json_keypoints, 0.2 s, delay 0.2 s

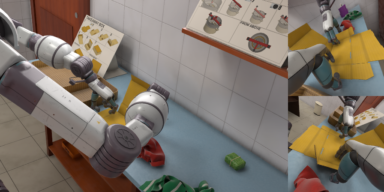R 621 -220 26, -1 -9 -100, 12 99 -9, 69, tips 21 13 153, 30 102 154, 6 103 154. L 592 -5 14, 5 -7 -100, -52 85 -9, 28, tips 24 -25 133, 24 -92 135, 9 -54 93. Base. Camera -148 -1115 893, 58 65 -50, 77 -63 8
{"right": {"points": [622.1, -209.4, 145.1, 615.6, -264.3, 29.7, 626.4, -176.1, 21.6], "thumb": [21.4, 12.8, 153.1], "index": [30.1, 101.6, 154.2], "middle": [5.9, 103.2, 154.1]}, "left": {"points": [586.2, 3.4, 133.5, 580.1, 15.2, 11.9, 604.8, -25.5, 16.1], "thumb": [24.0, -24.8, 133.2], "index": [24.5, -91.8, 135.0], "middle": [8.9, -54.2, 92.9]}, "base": [0.0, 0.0, 0.000]}

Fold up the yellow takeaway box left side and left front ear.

{"right": {"points": [622.6, -210.3, 142.1, 615.9, -266.8, 28.0, 626.3, -181.7, 17.9], "thumb": [21.5, 12.9, 153.1], "index": [30.0, 96.6, 155.2], "middle": [5.9, 102.7, 153.9]}, "left": {"points": [589.8, 10.3, 132.9, 582.4, 21.3, 11.3, 611.9, -16.4, 15.6], "thumb": [24.1, -24.7, 133.2], "index": [24.1, -92.1, 135.6], "middle": [8.9, -54.2, 93.0]}, "base": [0.0, 0.1, 0.000]}
